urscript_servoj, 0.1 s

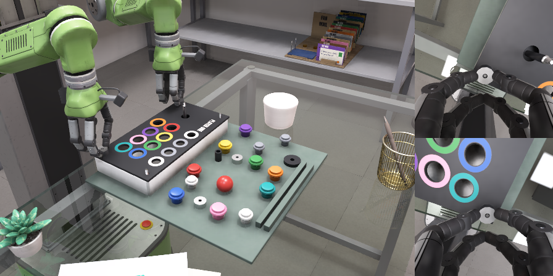R joints -13 -63 81 92 55 -141 137, 309 -142 68, 0 0 -100, 36 -93 0, 16, tips 18 -11 146, 18 21 146, -18 6 145, -18 -3 146. L joints -18 -64 86 86 128 137 -100, 317 120 67, 0 0 -100, 40 -92 0, 17, tips 19 18 146, 18 -15 146, -18 -5 145, -18 4 146. Torso joints 640. Base. Camera 912 -600 551, -47 69 -55, 84 55 -2
servoj([-0.2348, -1.1044, 1.4124, 1.6044, 0.9563, -2.4620, 2.3905]) # right
rq_move(222) # right
set_thumb([0.018, -0.011, 0.146]) # right
set_index([0.018, 0.021, 0.146]) # right
set_middle([-0.018, 0.006, 0.145]) # right
set_ring([-0.018, -0.003, 0.146]) # right
servoj([-0.3152, -1.1133, 1.5026, 1.4923, 2.2351, 2.3980, -1.7533]) # left
rq_move(221) # left
set_thumb([0.019, 0.018, 0.146]) # left
set_index([0.018, -0.015, 0.146]) # left
set_middle([-0.018, -0.005, 0.145]) # left
set_ring([-0.018, 0.004, 0.146]) # left
set_torso([0.640])
set_base([0.000, 0.000, 0.0000])

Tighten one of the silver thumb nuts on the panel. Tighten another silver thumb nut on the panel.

servoj([-0.2286, -1.1092, 1.4157, 1.6033, 0.9555, -2.4591, 2.4031]) # right
rq_move(252) # right
set_thumb([0.019, 0.015, 0.130]) # right
set_index([0.019, -0.015, 0.127]) # right
set_middle([-0.018, -0.029, 0.121]) # right
set_ring([-0.018, 0.032, 0.120]) # right
servoj([-0.3136, -1.1112, 1.5016, 1.4889, 2.2387, 2.3947, -1.7610]) # left
rq_move(252) # left
set_thumb([0.018, -0.009, 0.132]) # left
set_index([0.020, 0.022, 0.124]) # left
set_middle([-0.018, 0.030, 0.120]) # left
set_ring([-0.018, -0.031, 0.120]) # left
set_base([0.000, 0.000, -0.0002])
